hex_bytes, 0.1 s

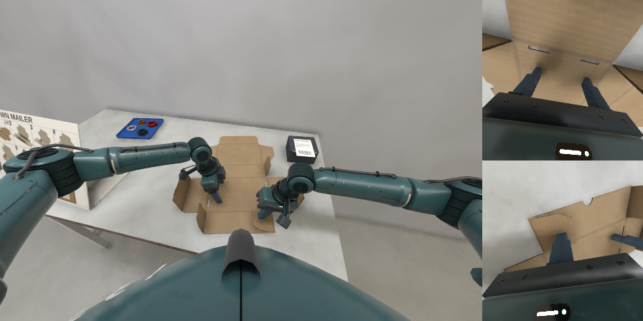R 69 504 250, -37 93 0, -93 -37 -1, 0. L -81 513 356, 20 98 0, -1 0 100, 79. Base. Head 0 45. Camera 530, 0 70 71, 100 0 0

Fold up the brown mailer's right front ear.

8017F17B1800800800FFB800800800800800800470800800800800800
